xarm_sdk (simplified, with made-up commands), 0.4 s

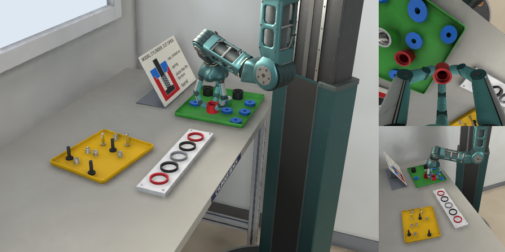R 37 -280 891, -1 0 -100, 87 49 -1, 33, tips 0 -24 152, 22 13 152, -22 13 152. Base. Camera 1043 892 1576, -55 -71 -45, -79 61 1
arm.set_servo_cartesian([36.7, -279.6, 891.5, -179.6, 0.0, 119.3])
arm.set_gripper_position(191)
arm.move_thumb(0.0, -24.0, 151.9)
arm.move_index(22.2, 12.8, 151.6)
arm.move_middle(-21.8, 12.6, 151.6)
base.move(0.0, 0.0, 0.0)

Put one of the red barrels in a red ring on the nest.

arm.set_servo_cartesian([117.2, -235.0, 898.9, -180.0, -0.2, 120.9])
arm.set_gripper_position(108)
arm.move_thumb(0.0, -12.0, 147.4)
arm.move_index(7.7, 4.9, 145.3)
arm.move_middle(-6.7, 4.1, 145.0)
base.move(0.1, 0.0, 0.0)
